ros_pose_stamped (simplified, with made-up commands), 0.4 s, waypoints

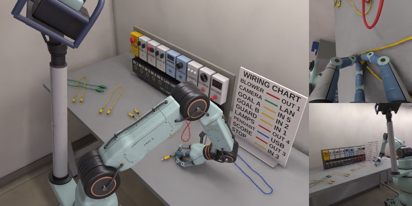R 378 101 14, -38 76 -53, 24 -48 -85, 7, tips 0 -10 144, 12 3 145, -12 2 145. Base. Camera -272 -687 1044, 45 67 -59, 83 -56 -1
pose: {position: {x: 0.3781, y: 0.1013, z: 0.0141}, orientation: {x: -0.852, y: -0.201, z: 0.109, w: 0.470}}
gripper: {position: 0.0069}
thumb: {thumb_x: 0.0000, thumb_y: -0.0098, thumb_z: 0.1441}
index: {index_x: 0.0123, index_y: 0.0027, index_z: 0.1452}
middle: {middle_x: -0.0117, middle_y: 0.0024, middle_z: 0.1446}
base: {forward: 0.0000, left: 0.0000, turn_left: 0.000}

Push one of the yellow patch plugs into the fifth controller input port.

pose: {position: {x: 0.3785, y: 0.1211, z: 0.0601}, orientation: {x: -0.873, y: -0.174, z: 0.096, w: 0.446}}
gripper: {position: 0.0000}
thumb: {thumb_x: 0.0000, thumb_y: -0.0075, thumb_z: 0.1425}
index: {index_x: 0.0035, index_y: 0.0023, index_z: 0.1413}
middle: {middle_x: -0.0018, middle_y: 0.0019, middle_z: 0.1408}
base: {forward: 0.0000, left: 0.0002, turn_left: 0.000}
